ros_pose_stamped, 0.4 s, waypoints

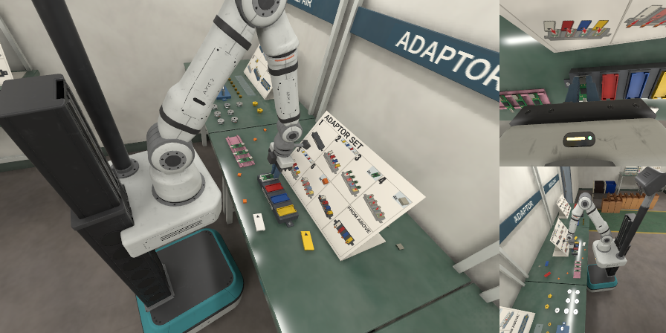R 417 -50 848, -2 7 -100, -20 -98 -6, 12. Base. Camera -18 -500 1480, 40 59 -70, 86 -51 7
pose: {position: {x: 0.4168, y: -0.0503, z: 0.8479}, orientation: {x: -0.994, y: 0.100, z: 0.011, w: 0.033}}
gripper: {position: 0.0120}
base: {forward: 0.0000, left: 0.0000, turn_left: 0.000}

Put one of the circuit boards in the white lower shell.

pose: {position: {x: 0.4164, y: -0.0484, z: 0.8455}, orientation: {x: -0.995, y: 0.100, z: 0.002, w: 0.002}}
gripper: {position: 0.0000}
base: {forward: -0.0001, left: 0.0000, turn_left: 0.000}
